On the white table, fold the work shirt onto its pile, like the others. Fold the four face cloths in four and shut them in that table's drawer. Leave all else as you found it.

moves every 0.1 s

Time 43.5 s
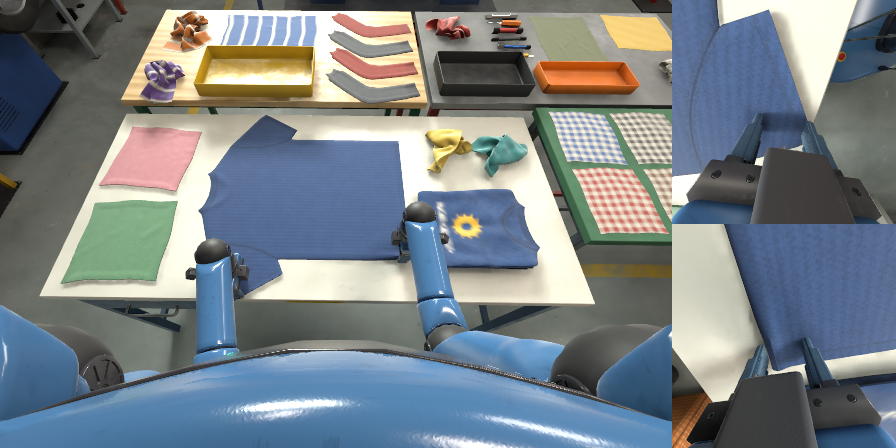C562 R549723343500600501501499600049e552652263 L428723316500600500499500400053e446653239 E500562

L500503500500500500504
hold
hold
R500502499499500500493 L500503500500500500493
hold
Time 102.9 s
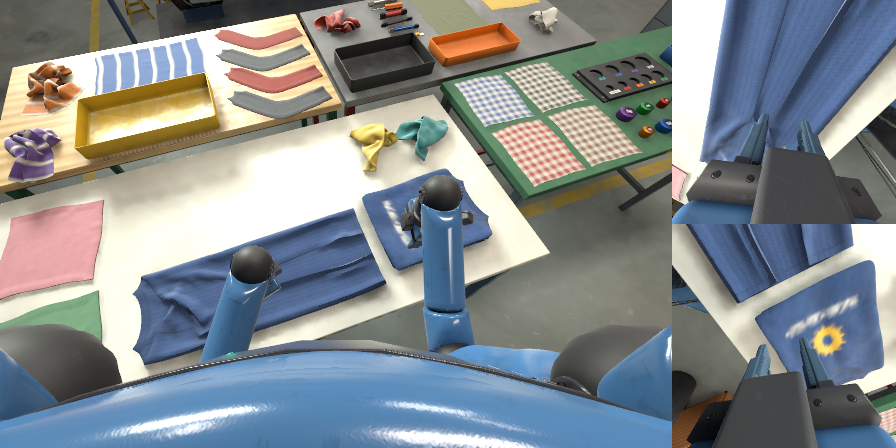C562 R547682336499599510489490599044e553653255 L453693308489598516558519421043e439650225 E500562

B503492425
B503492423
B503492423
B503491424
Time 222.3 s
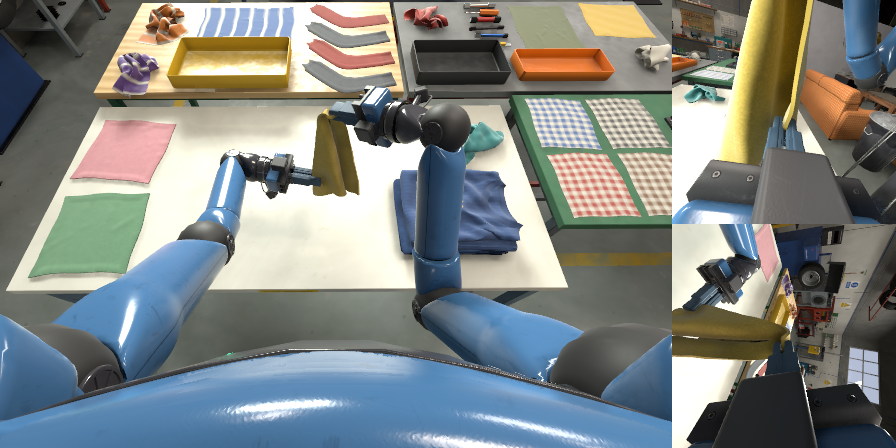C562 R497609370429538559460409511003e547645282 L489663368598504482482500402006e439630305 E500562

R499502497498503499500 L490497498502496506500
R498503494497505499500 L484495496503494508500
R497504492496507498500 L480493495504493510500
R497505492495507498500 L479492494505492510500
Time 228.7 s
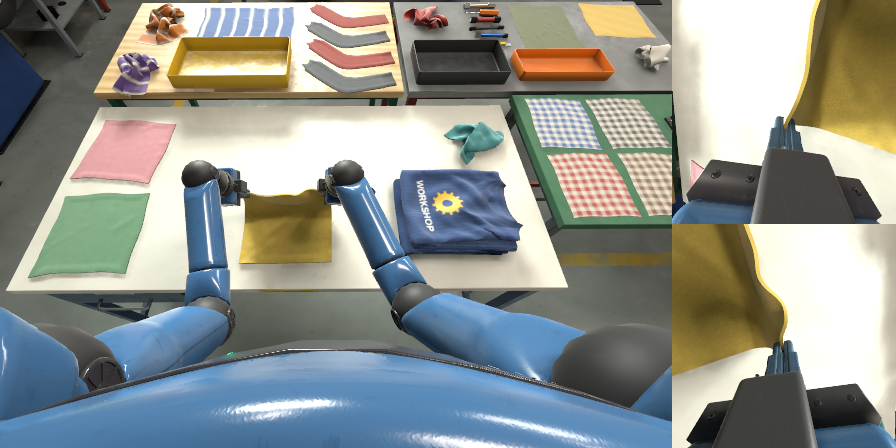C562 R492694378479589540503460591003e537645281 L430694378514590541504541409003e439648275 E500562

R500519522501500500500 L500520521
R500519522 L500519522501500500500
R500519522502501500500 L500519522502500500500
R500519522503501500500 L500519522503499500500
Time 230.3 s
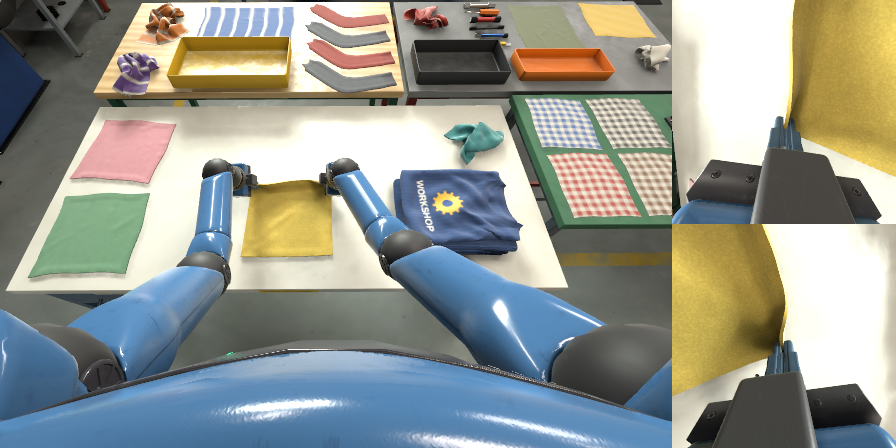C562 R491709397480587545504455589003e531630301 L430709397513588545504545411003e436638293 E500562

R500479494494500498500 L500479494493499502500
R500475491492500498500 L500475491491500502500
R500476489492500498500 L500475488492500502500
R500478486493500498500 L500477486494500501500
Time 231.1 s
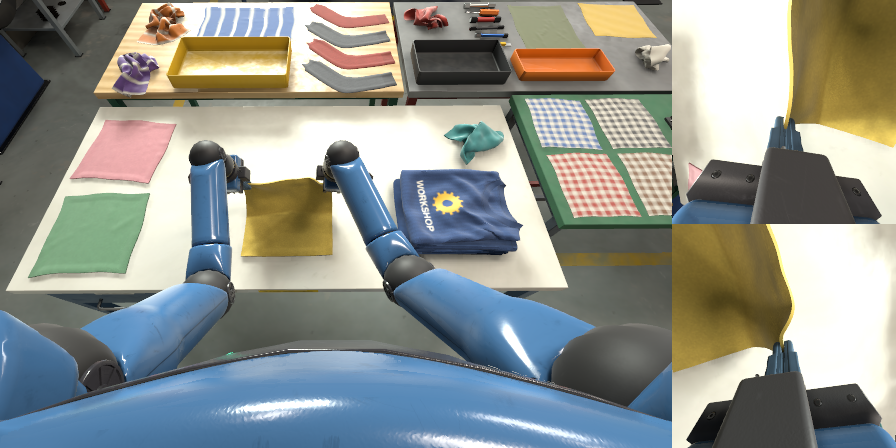C562 R492692383483593533502467594003e533638292 L430692382509594533503533406003e438643286 E500562

R501492474503500500500 L500492474504500500500
R500495473505500500500 L500494473505500500500
R500497473506500500500 L500496473505500500500
R501498473506501500500 L500497473506500500500
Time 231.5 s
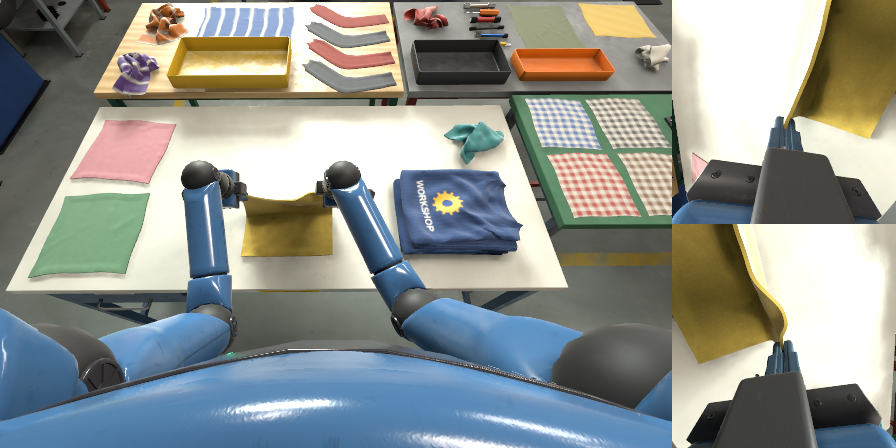C562 R492689371483590540503460591003e537646278 L430689370509591540503540408003e440649271 E500562

R501500474507501500500 L500500473507500500500
R500503475508500500500 L500503473509500500500
R500506475509500500500 L501506474509500500500
R501507475509501500500 L501507475509499500500
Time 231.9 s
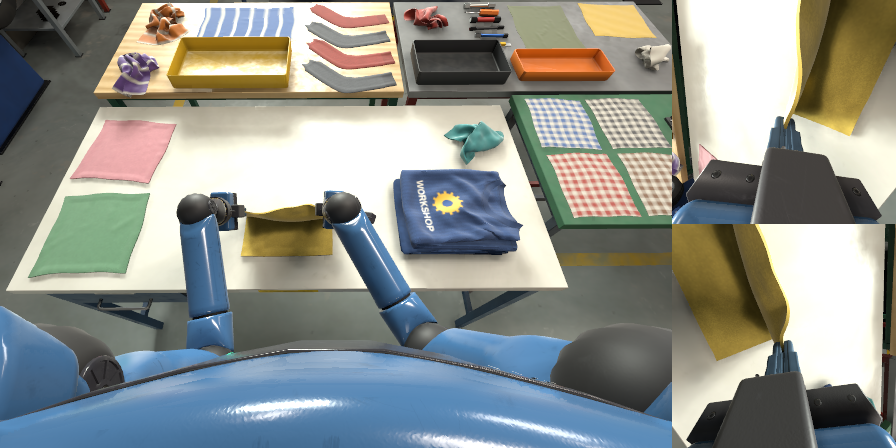C562 R492691360484584551504448586003e542651264 L431691358509585551504551414003e443653254 E500562

R501509476509501500500 L500509476509499500500
R501511477509501501500 L500511477510500500500
R500514478510501501500 L500514478510500500500
R500516480509500500500 L500516479509499500500
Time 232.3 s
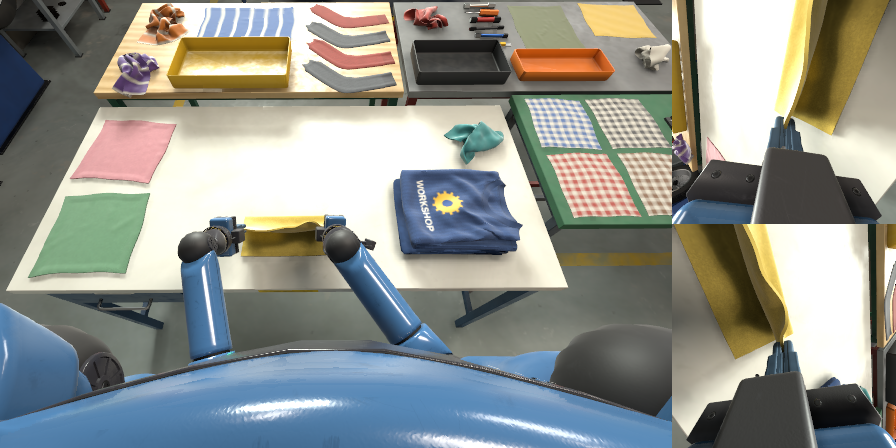C562 R493697350484576563505437577003e549653250 L431696348509577563504563422003e447653236 E500562

R501518483508500500500 L500518482508499500500
R501521486507501500500 L500521485507500500500
R500523489505500500500 L500524489505500500500
R500524491504500500500 L499525491504500500500
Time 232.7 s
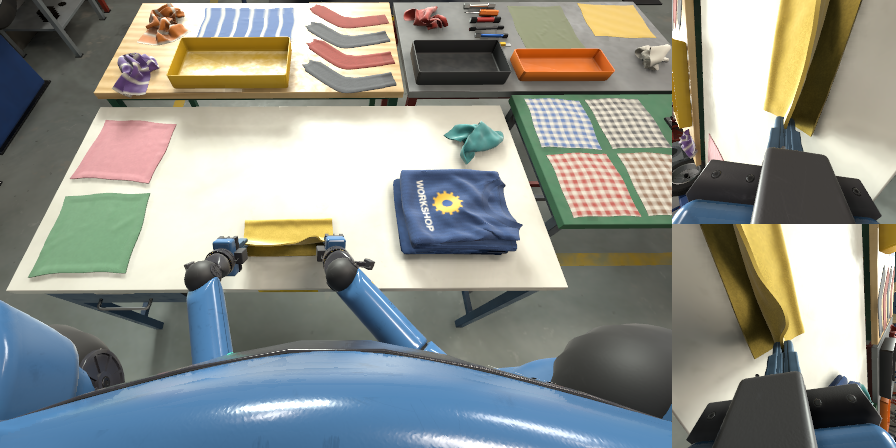C562 R493706344484570570505430571003e554653244 L431706342508571570505570429003e451651227 E500562

R500521494503500500500 L500521493503500500500
R500515496502500500500 L500515496
R500508498 L500508499501500500500
hold
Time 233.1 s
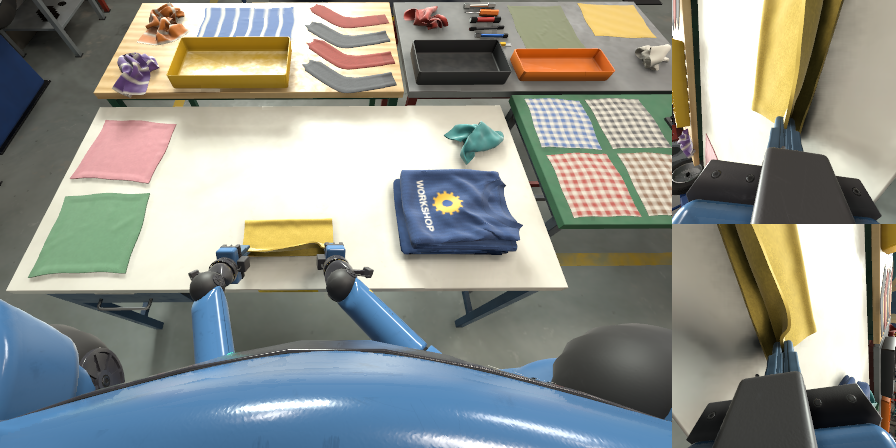C562 R493712342484568572506428569003e555653243 L431712341508569572505572431003e452651226 E500562

hold
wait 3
R501499501500500500514 L500499501500500500515
R502498502500500501518 L500498501500500500518
R502498500499500500500 L499498499
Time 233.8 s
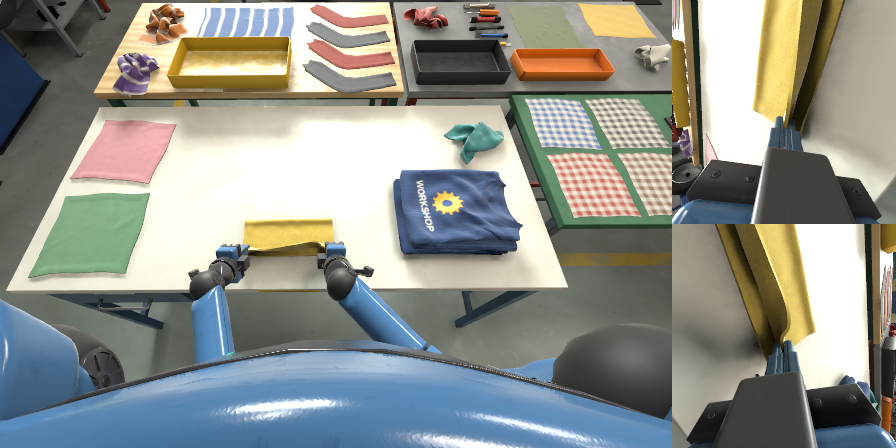C562 R493711343484568571506428570003e555653243 L431712341509569572505572430007e452651226 E500562

R501499495498501499520 L499498495499500501515
R500498486498501498500 L500498487497499502500
R501498478497501496509 L500499479496499502500
R501499478495502496500 L499499477495500502500
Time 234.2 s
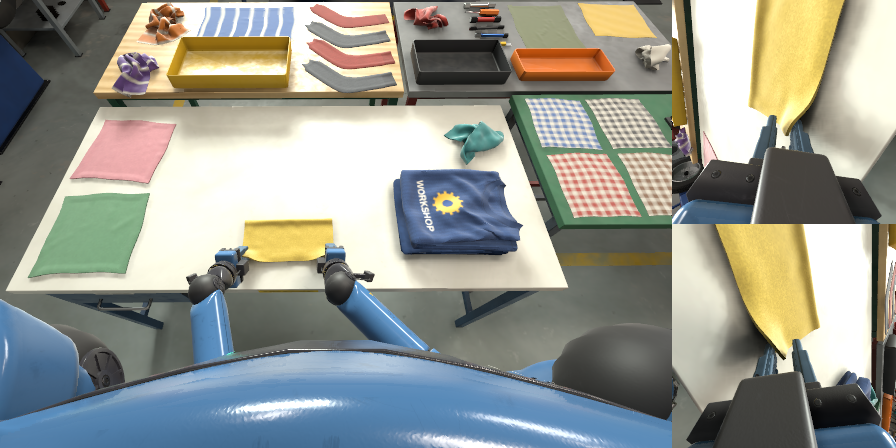C562 R494711337487571569504431572025e557653241 L430711335506572569504569428022e453650222 E500562

R502498483494502497500 L499498481495500502504
R502496489491504499500 L499496487493499502500
R502493494488505499503 L497493492490499502500
R503489496488506499500 L496489494489500502500
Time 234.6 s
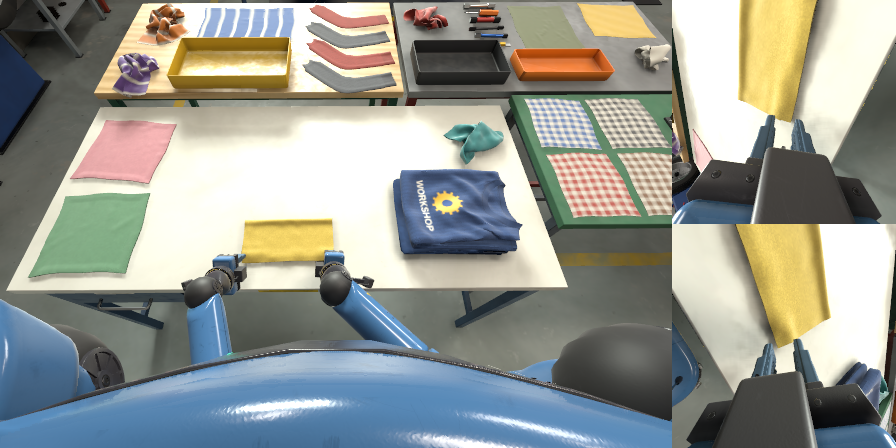C562 R494710332492579561506439579028e556653242 L430709329504578562502562422026e454649220 E500562

R505486496488506500500 L496485494490500502503
R506482496487506500500 L495482494490499502500
R506480496488505500500 L495480495490499502500
R505482497490504500500 L496482497492500502500
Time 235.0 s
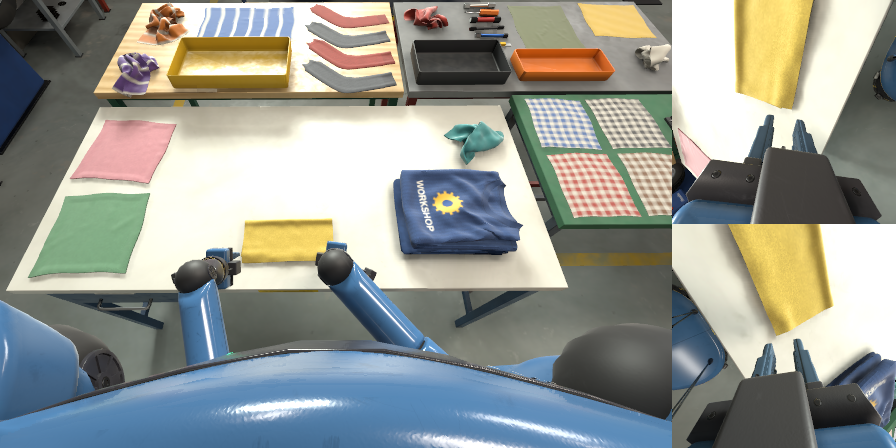C562 R497701330498590544514457589028e553653245 L427701326501588548501548412029e452650223 E500562

R503486498493503499505 L497487499494500501500
R502493500496502499500 L498493500
L499498500499500500500
hold
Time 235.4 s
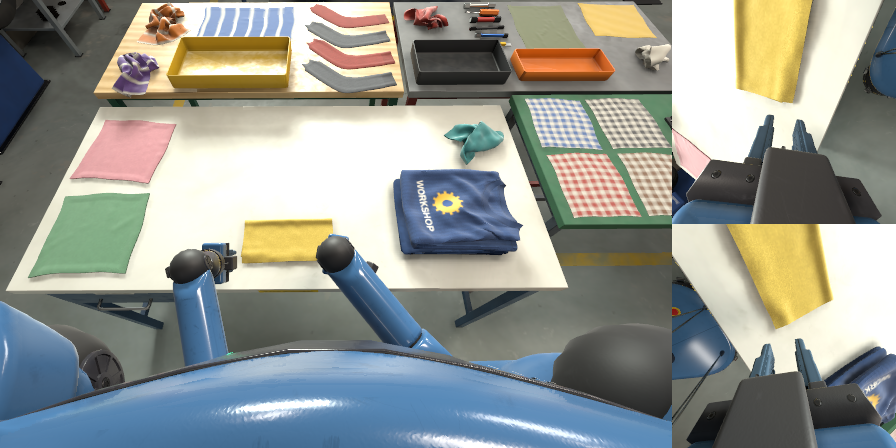C562 R498698329499593537517463591033e551653247 L427698326500590543501543410029e451651225 E500562

R500500499500500500497
hold
hold
R500500500500500500507
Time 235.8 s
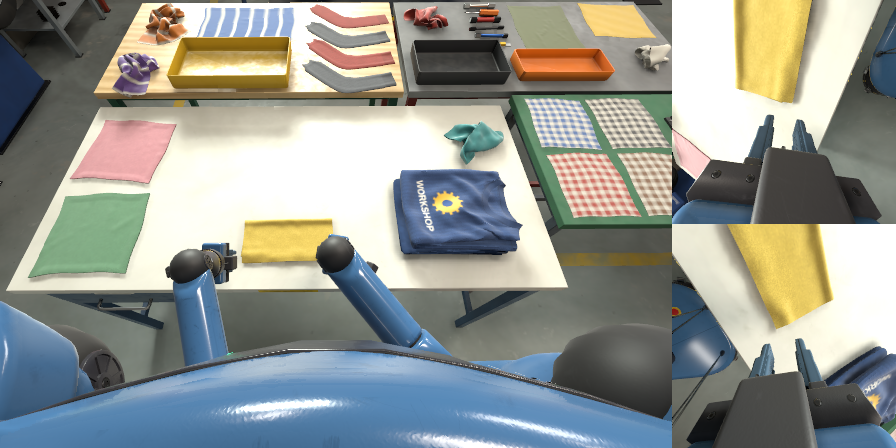C562 R498698329499593537517463591033e551653248 L426698326500590543501543410029e451651225 E500562

hold
hold
R500500502499504501500 L499499499499499500500
R500500504498507502500 L497498497499497499500
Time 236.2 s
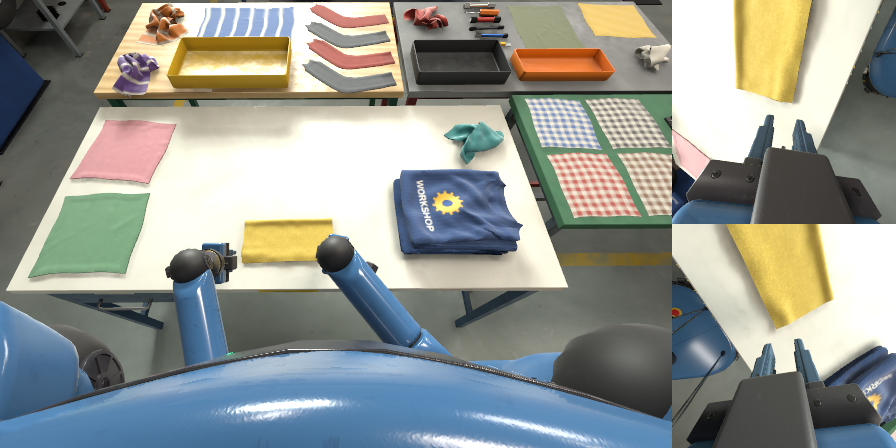C562 R498698330500593537519464591030e550653248 L426698326499591542501542409029e451651225 E500562

R499500506497511504500 L494498497500496498500
R499500508495514505504 L493498496499495498500
R499500508495515505500 L493497495499495498500
R499501508495516505500 L492497496499495498500
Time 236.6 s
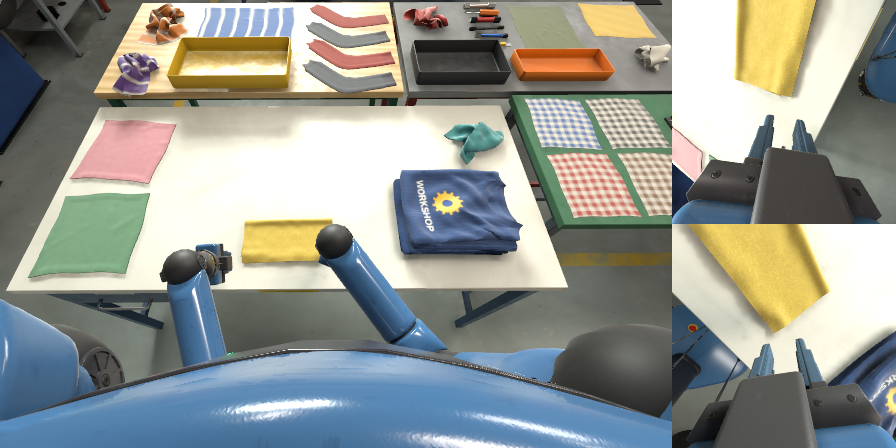C562 R498698332500595532536471588034e547653253 L424697324499591541508541409029e452651225 E500562

R498501508495516505500 L492497496499494498500
R498501509495515505500 L493496496499494498500
R498501509495515506500 L493497497499495497500
R498501509495515506504 L493497497499495497500
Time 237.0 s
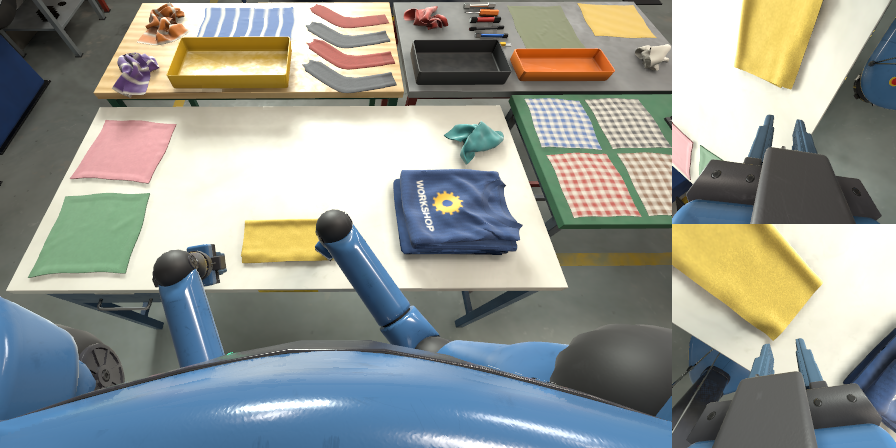C562 R497699337499597523561482577034e543652258 L420695322499592540519539410029e453651227 E500562

R498502508495515505500 L493497497499495498500
R498502509495516505505 L493497498499494498500
R497502509495516505500 L493497498499494498500
R497502509495515505500 L493497498499495498500
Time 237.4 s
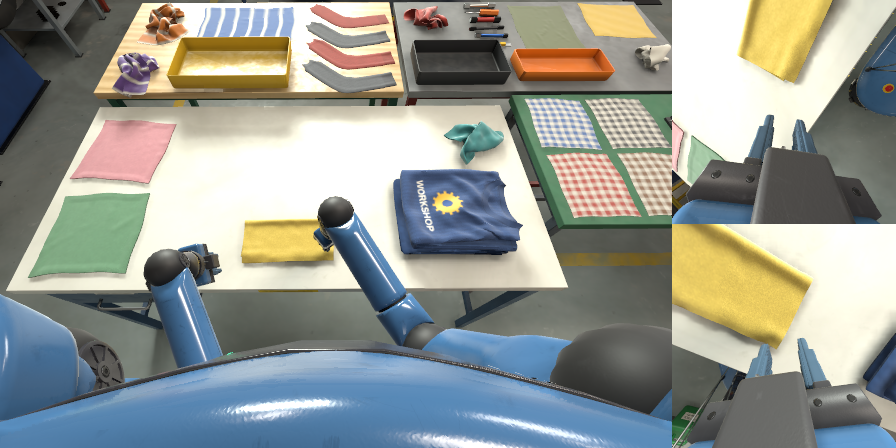C562 R496700341496599516579494561039e541650264 L417694321499592538528537411029e453651228 E500562

R497502509495515505500 L493496499499495498500
R498502509495515505500 L493496499499494498500
R498503509495516504500 L493497499499494498500
R498506509495516503505 L493497500499494498500
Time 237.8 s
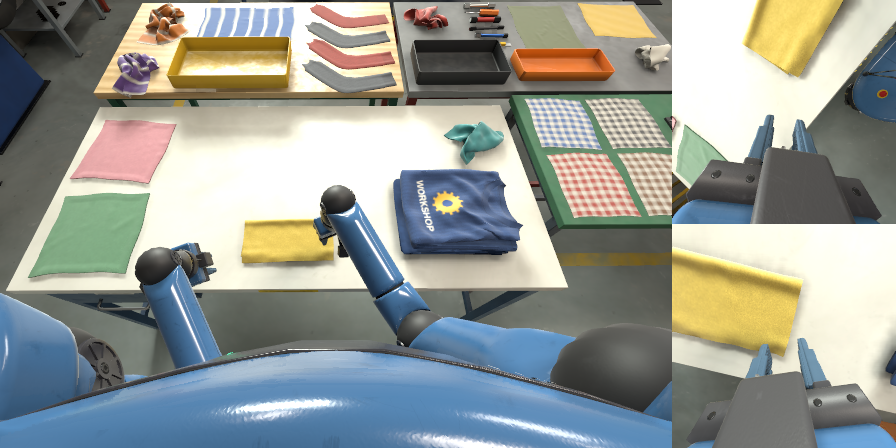C562 R494701345492599509592504540039e539649270 L414693321499593537537535414029e453652230 E500562

R497508510495516503500 L494497500498494497500
R497511509495516503503 L494497499498494497500
R498513510495515502500 L493496500499494498500
R498514510495515502500 L494496500499494498500
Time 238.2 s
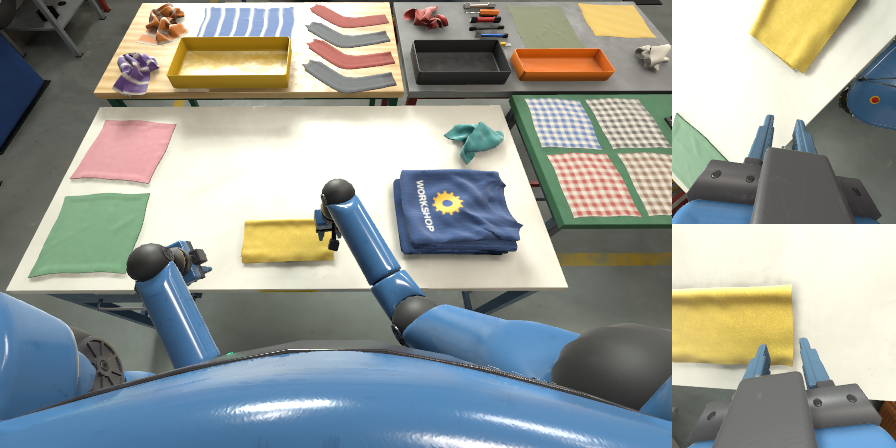C562 R493706349490599504598510516042e537646276 L411691321500594535546531417029e452652233 E500562

R498512507495513502500 L495497500499495498500
R498508505497509501500 L497498500499497499500
R499504503499504501500 L498499500
hold
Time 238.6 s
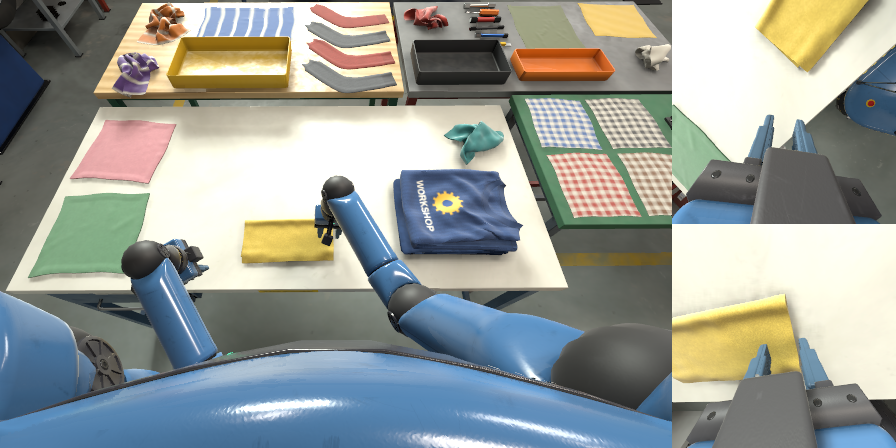C562 R492710352488599500599512501042e535644280 L409690321500594534551529419029e451652235 E500562

R500499499500500500500
hold
R500500500
R500502499
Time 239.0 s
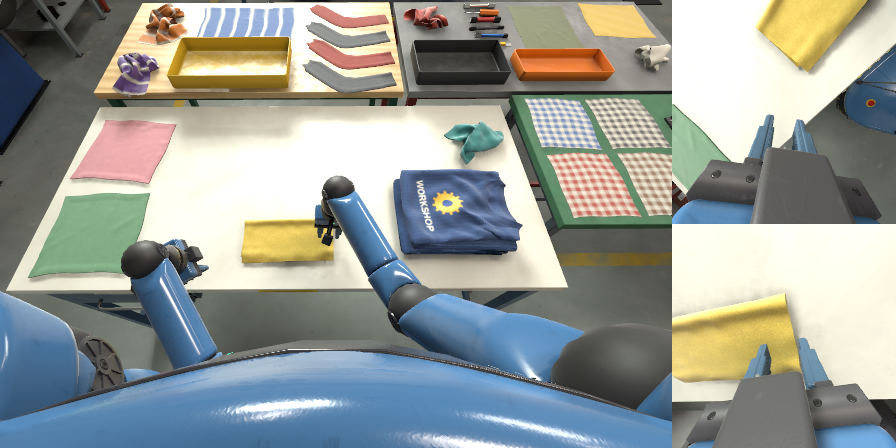C562 R492710352488599500599512501042e535644280 L409690321499594534551529419029e451652235 E500562

R500504498
R500507497
R500508496
R499508496
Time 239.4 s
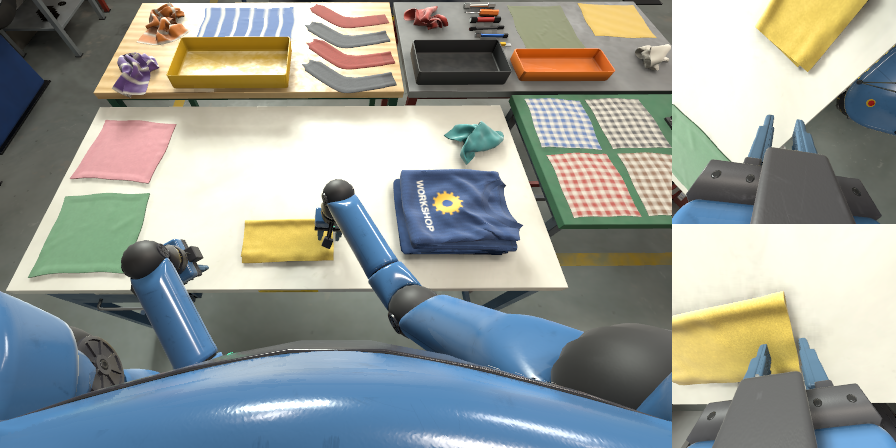C562 R492713350488599500599512501042e535645279 L409690321499594534551529419029e451652235 E500562

R499508497
R499507497
R500505497
R500502499
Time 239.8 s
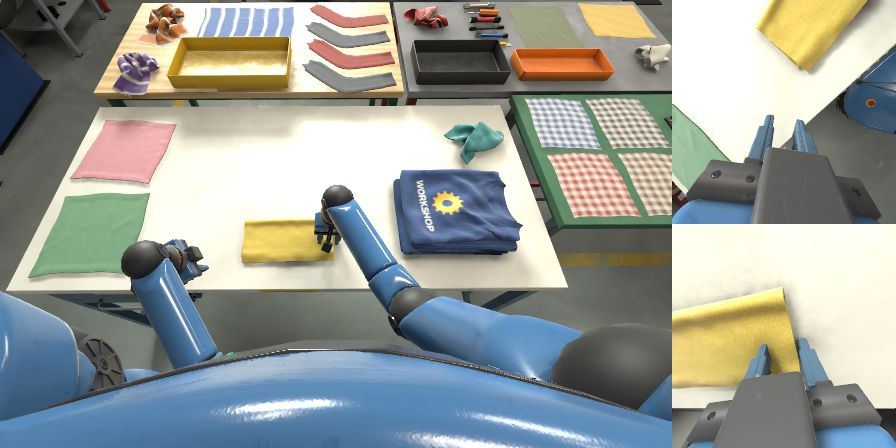C562 R492716349488599500599512501042e535645279 L409690321499594534551529419029e451652235 E500562

hold
hold
hold
R500501500
hold
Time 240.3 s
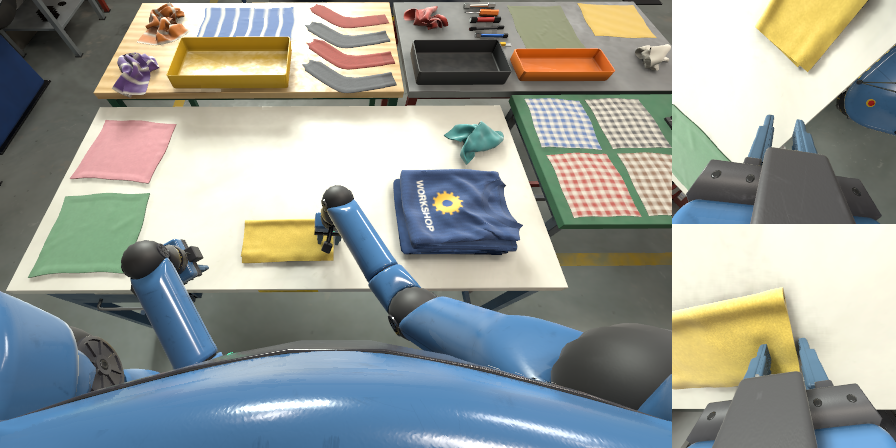C562 R492717349488599500599512501042e535645279 L409690321499594534551529419029e451652235 E500562

R500501500
R500502500
hold
R500501500500500500479
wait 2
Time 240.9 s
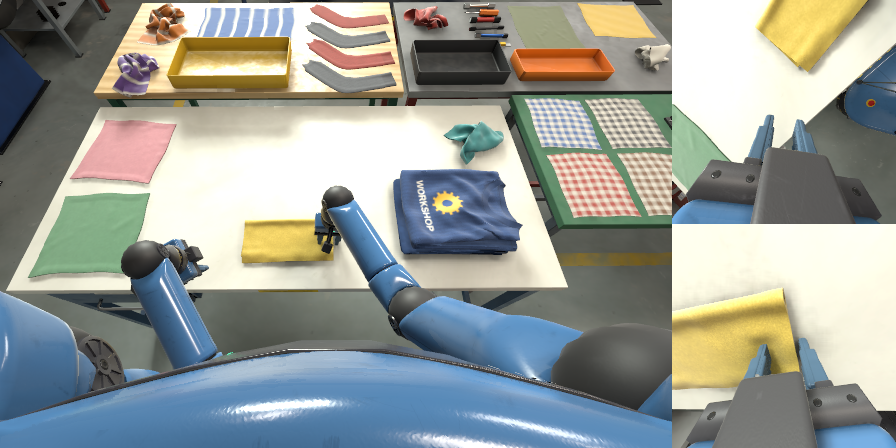C562 R492717349488599500599512501042e535645279 L409690321499594534551529419029e451652235 E500562

hold
hold
hold
R501502499
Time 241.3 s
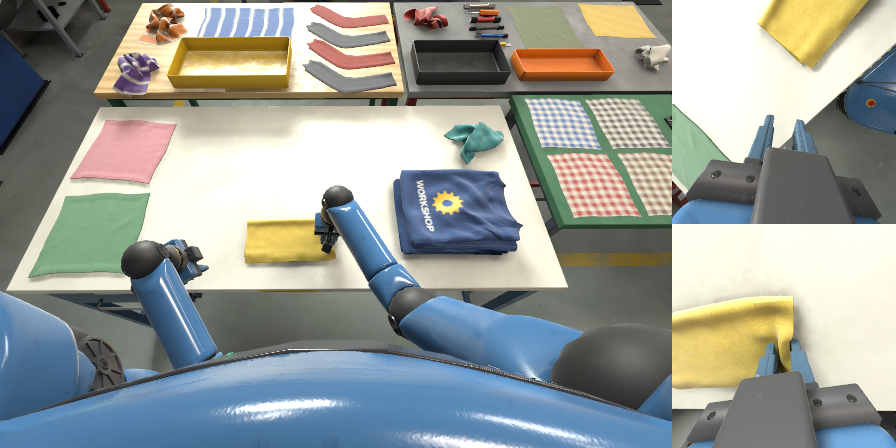C562 R492717349487599500599513501022e535645279 L409690321499594534551529419029e451652235 E500562

hold
R500503499
hold
R501503499499500499490
R501503499499500499490
R501503499500500499490
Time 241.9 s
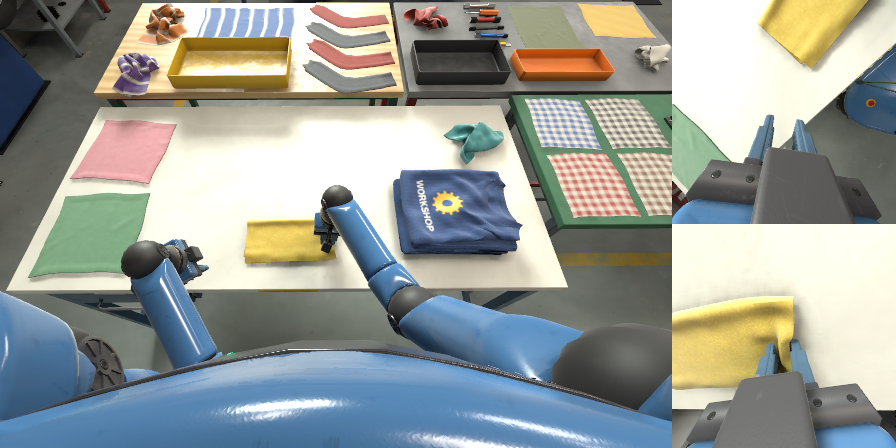C562 R492717349488599500599512501022e535645280 L409690321499594534551529419029e451652235 E500562

hold
R501503499500500500493
R501503499499500500493
R501504499499500499493
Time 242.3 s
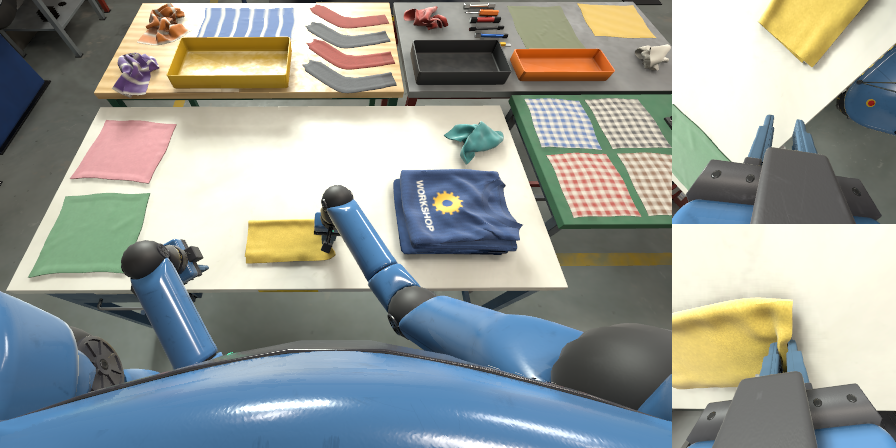C562 R491717349487599500599513501012e535645280 L409690321499594534551529419029e451652235 E500562

R501504499500500499494
R501503499500500499494
R501504499499500500494
R501504499499500500495
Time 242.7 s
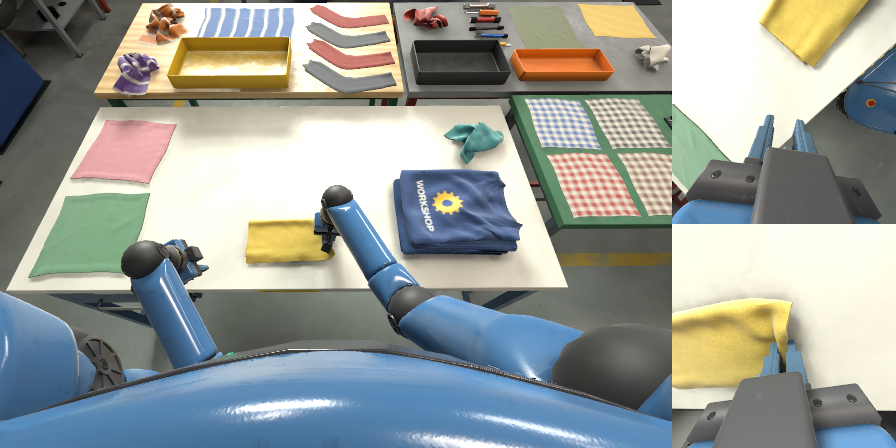C562 R492717350487599500599513501011e535645280 L409690321499594534551529419029e451652235 E500562

hold
R501504499500500499500
hold
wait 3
R507501499 L500499507501500500500
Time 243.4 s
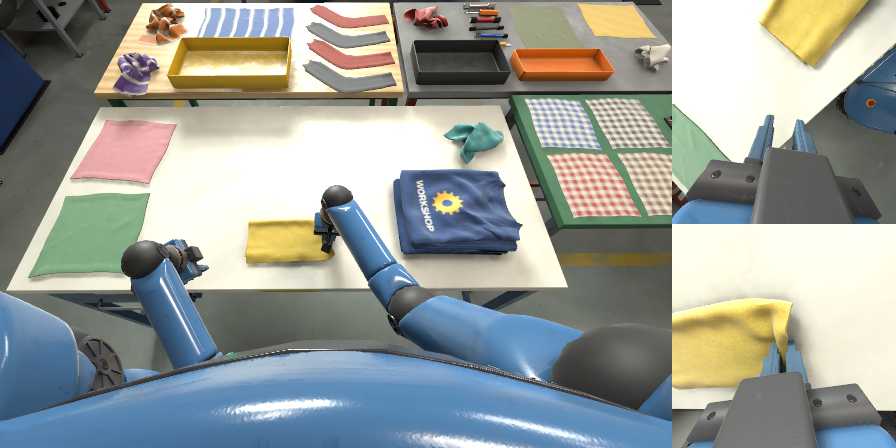C562 R492716349487599500599513501011e535645280 L409690321499594534551530419029e451652235 E500562

R514499498 L500499515503499500500
R522499499 L500498521505499499500
R527499500 L501498525506499499500
R529499500 L501497527507498499500
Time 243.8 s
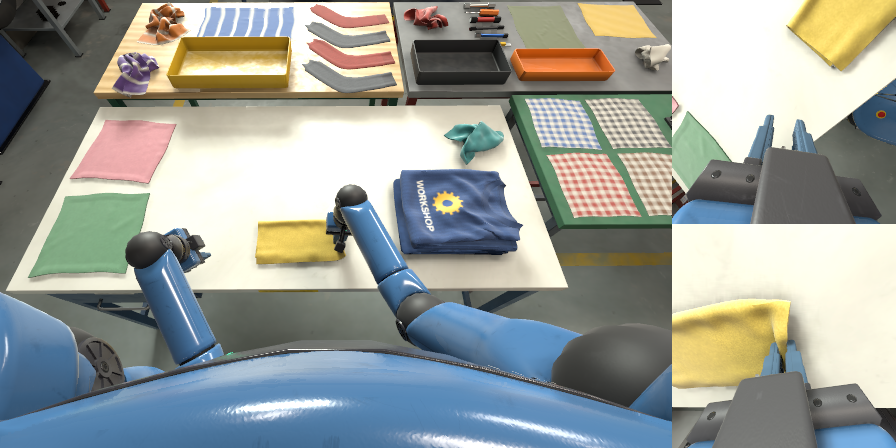C562 R500716349488599500599512501011e539647276 L409690329500592540552534422029e449653238 E500562

R530500499 L501497525508498499500
R529500500500500499500 L502497524508498499500
R529500500 L503497524508497498500
R529499501 L503498523508497498500
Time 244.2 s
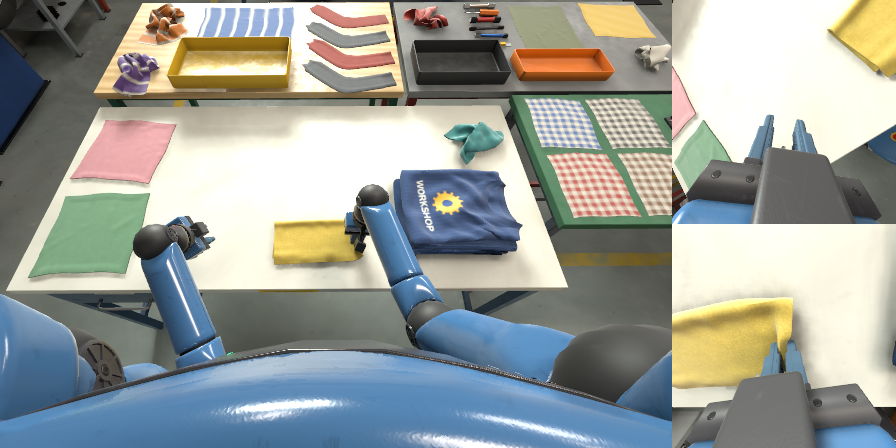C562 R513716349488599500599512501011e544648273 L410688341500586551556542428029e447653242 E500562

R528500501 L503498521507498499500
R523500501 L503498516506499500500
R517500501 L503498510505499500500
R509500500 L502499505
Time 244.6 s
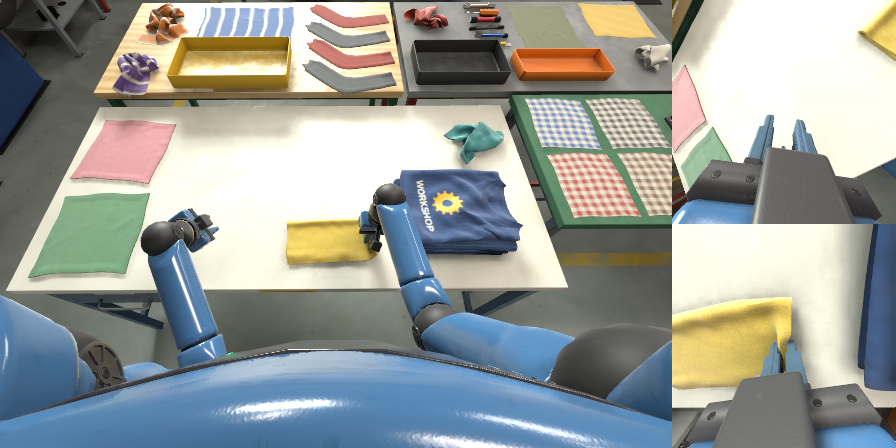C562 R524716350488599500599512501011e547649272 L411688348499581559558548434029e446653243 E500562

hold
hold
hold
R500499500
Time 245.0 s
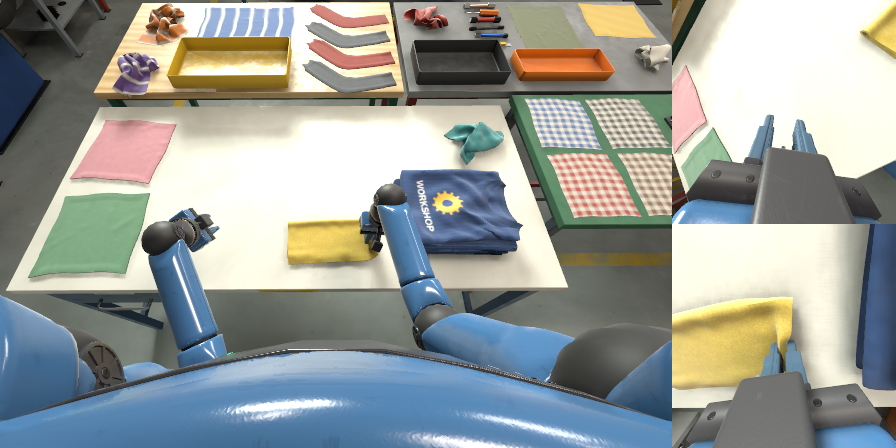C562 R524716350488599500599512501011e547649272 L411688349499581559558548434029e446653243 E500562

Re500503501 Le500503501
Re500507500 L500499500e499507501
Re500510500 Le499510502
R500499500e500513500 Le499513503
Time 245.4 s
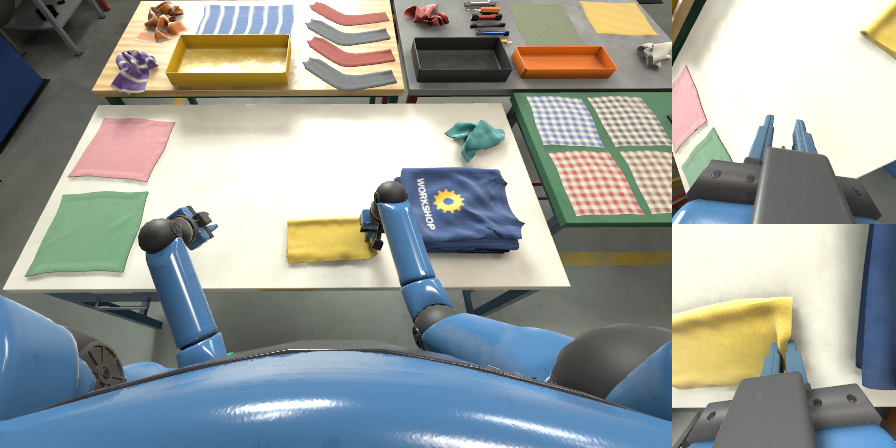C562 R524712350488599500599512501011e547648272 L411684349499581559558548434029e446652243 E500562

Re500516500 Le498516503
Re500518501 L500499500e498518504
Re500519501 Le497519505
Re500519502 Le497520506
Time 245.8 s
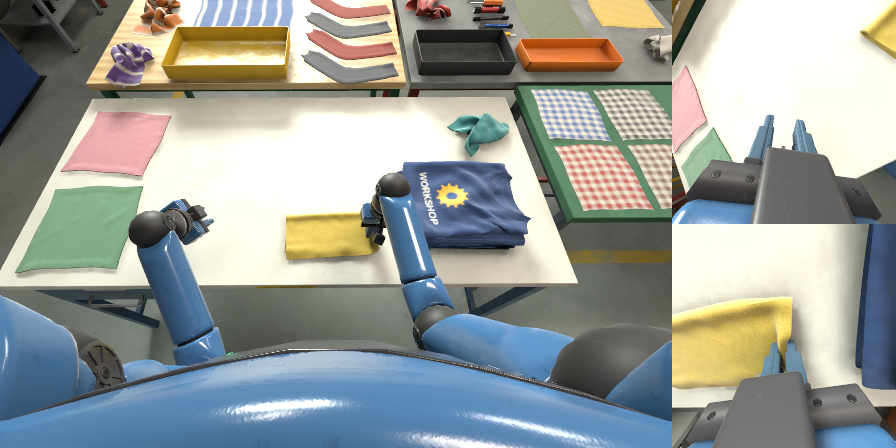C562 R524704350488599500599512501011e547648271 L411676348499581559558548434029e445652245 E500562

Re500519502 Le497520507
Re499519503 Le497520507
R500500500e499518503 Le496519508
Re499517504 Le496518508
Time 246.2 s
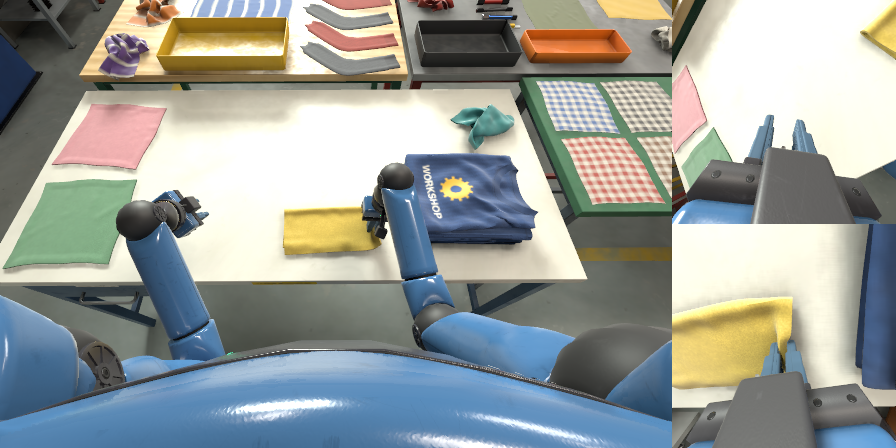C562 R524695350488599500599512501011e547648272 L411667349499581559558548434029e443652248 E500562

Re499515504 Le497515507
Re499512503 L500500500e497513506
R500501500e500509503 Le498510505
Re500506502 L500501500
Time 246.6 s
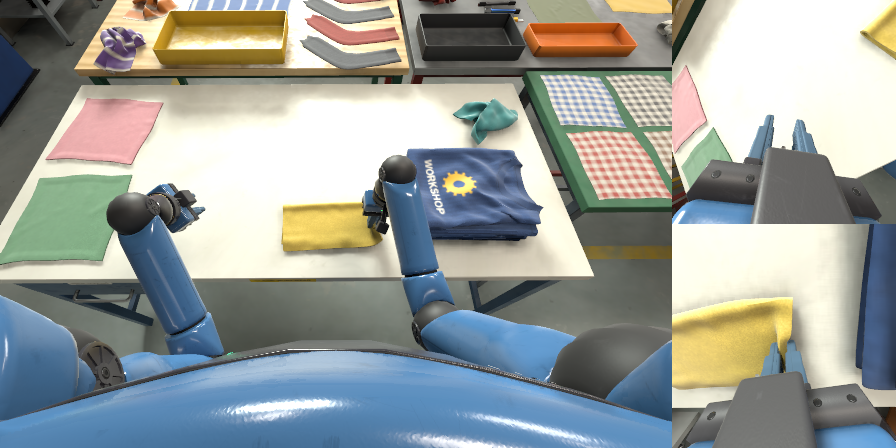C562 R524690350488599500599512501011e547648273 L411662349499581559558548434029e442653251 E500562

hold
hold
hold
hold
R500494500
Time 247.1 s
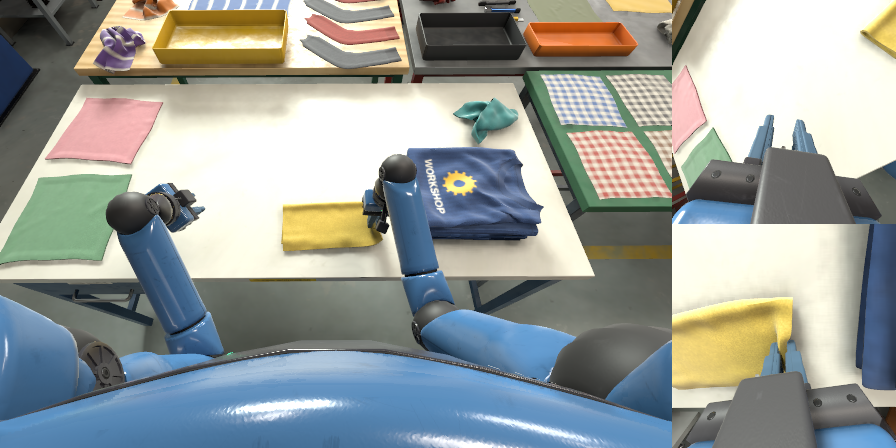C562 R524689350488599500599512501011e547649273 L411662349499581559558548434029e442653251 E500562

R498488500501500500500
R495482499503500500500
R493477499504500500500
R490477499504500499500
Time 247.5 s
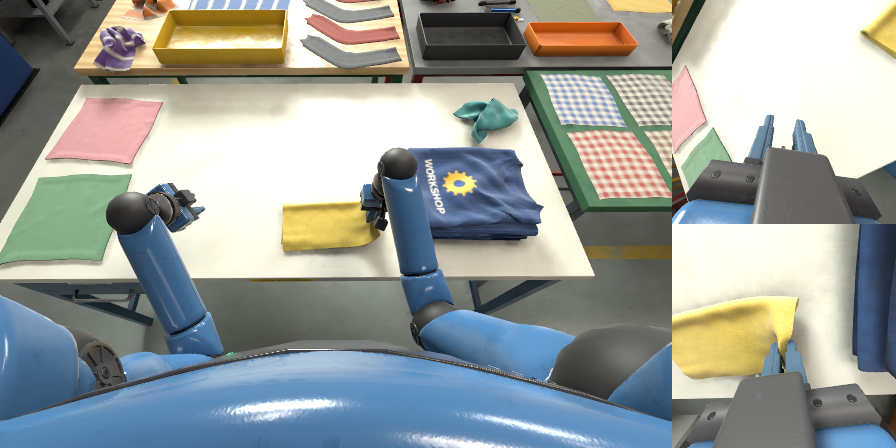C562 R522680350488599505599512501010e546649273 L411662349499581559558548434029e442653251 E500562

R487479499505499499500
R484480499506499499500
R481482499506499499500
R479485499506500498500
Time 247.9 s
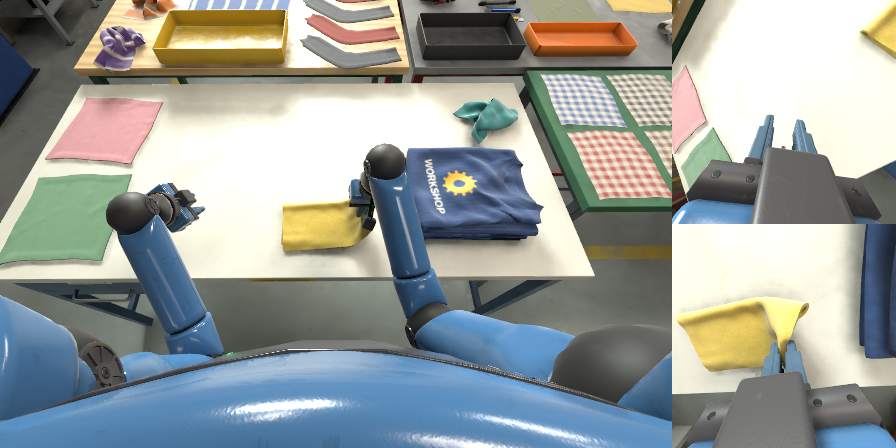C562 R514672349490599513599509503010e544648273 L411662349499581559558548434029e442653251 E500562

R478487499506500498500
R477489499505500497500
R477491499505500496500
R476494499504500495500
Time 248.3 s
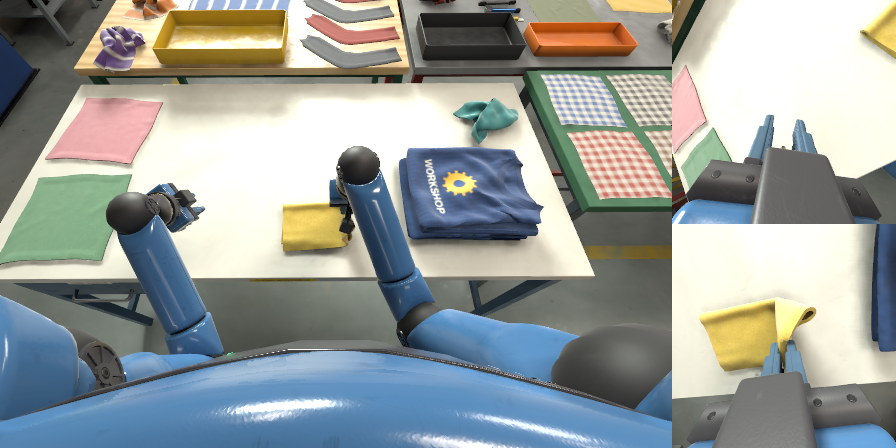C562 R504668349496598521600504504010e539648273 L411662349499581559558548434029e442653251 E500562

R476496499504500495500
R476499498503501493500
R476501498502502491500
R477503499502501490500
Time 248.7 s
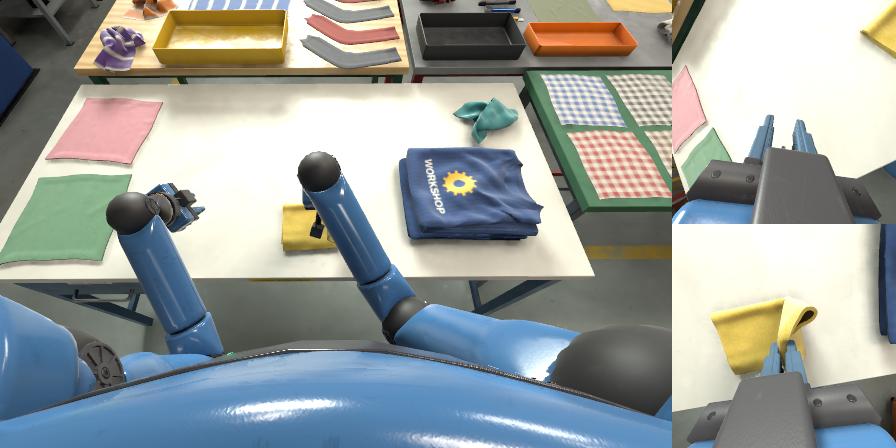C562 R494667348506597525600493502010e532646275 L411662349499581559558548434029e442653251 E500562

R478504499502501490500
R478506499500502489500
R479508499499501488500
R480511499498501488500
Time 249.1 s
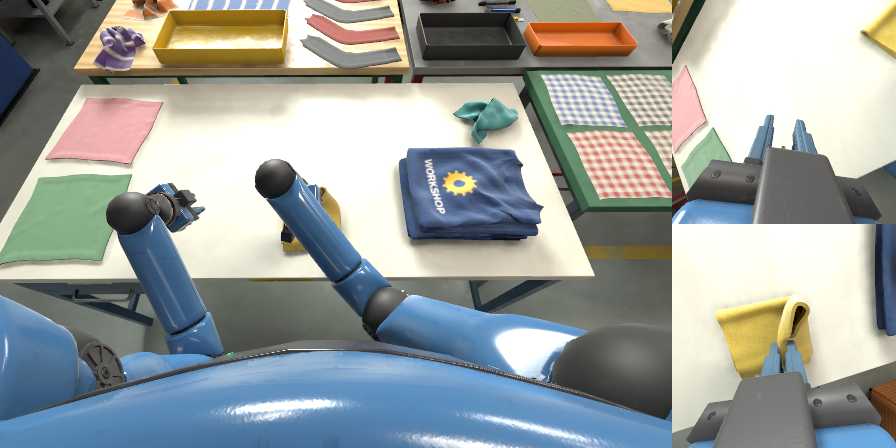C562 R483671347526593525596474500011e522642278 L411662349499581559558548434029e442653251 E500562

R481514499497501488500
R484516499496501488500
R487518499495501488500
R490520499494500489500
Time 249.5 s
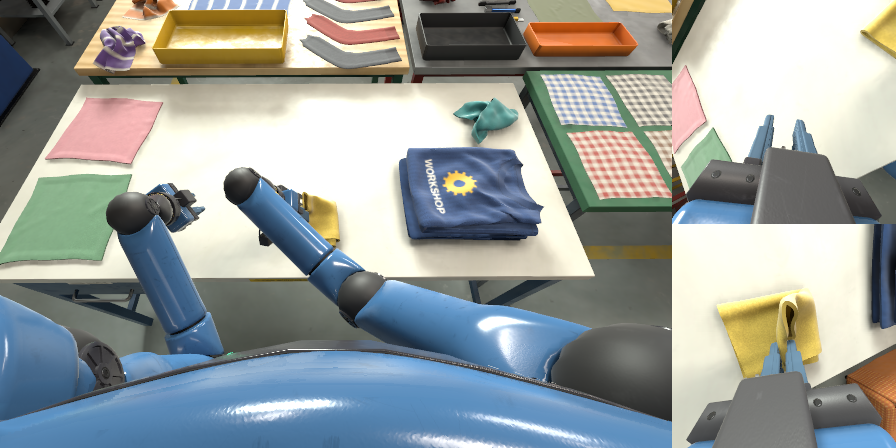C562 R477678347542589519590457501011e512634283 L411662349499581559558548434029e442653251 E500562

R492520500493500490500
R495518500494500491500
R497513499495500494500
R499507499
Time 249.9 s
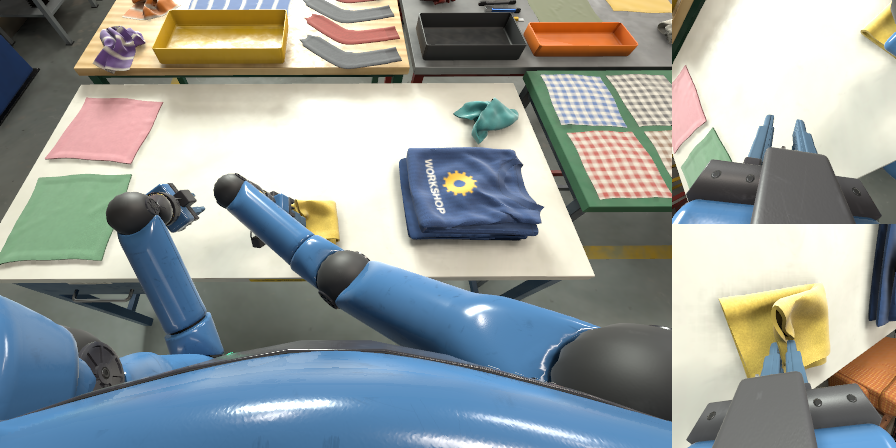C562 R475686347554583511583445505011e503625289 L411662348499581559558548434029e442653251 E500562

hold
R501500500500500500500 L501499499
hold
hold
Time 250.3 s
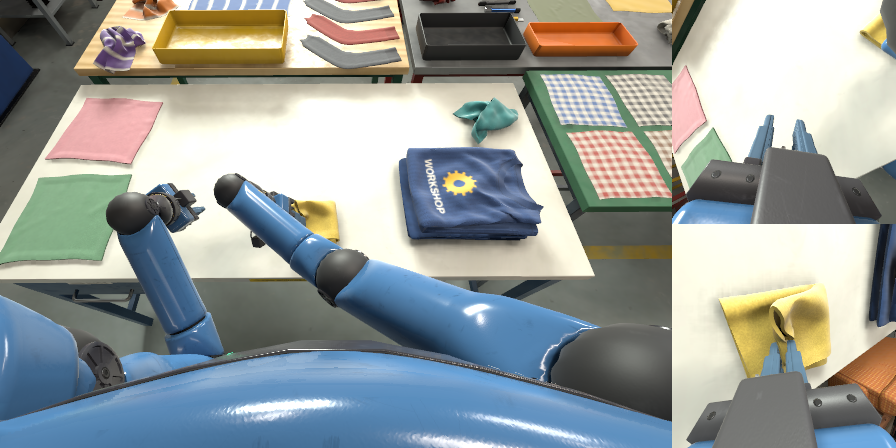C562 R474686347554584511584445505011e502624289 L411662348499581559558548434029e442653251 E500562

R494500499500500502500
R489500499500500504514
R491498499500500507507
R496497500500500511522
